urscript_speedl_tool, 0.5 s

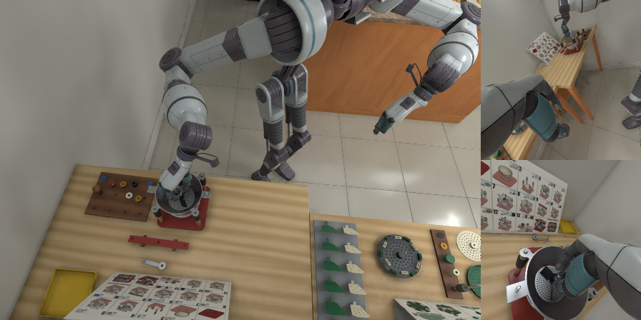R -191 956 414, 0 100 0, -77 0 -64, 22, tips 22 37 153, 34 79 154, 9 80 154. L 587 887 668, -3 100 1, 78 2 62, 23, tips 21 -28 153, 22 -88 154, 9 -54 93. Base. Camera 1113, 3 87 50, 100 -3 0

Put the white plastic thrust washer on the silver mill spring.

speedl(in_tool([0.002, -0.001, -0.127, 0.00, 0.00, 0.00]), a=5) # right
rq_move(206) # right
set_thumb([0.000, 0.000, 0.000]) # right
set_index([0.000, 0.000, 0.000]) # right
set_middle([0.000, 0.000, 0.000]) # right
speedl(in_tool([0.000, 0.000, 0.000, 0.00, 0.00, 0.00]), a=5) # left
rq_move(205) # left
set_thumb([0.000, 0.000, 0.000]) # left
set_index([0.000, 0.000, 0.000]) # left
set_middle([0.000, 0.000, 0.000]) # left
set_base([0.000, 0.000, 0.000])
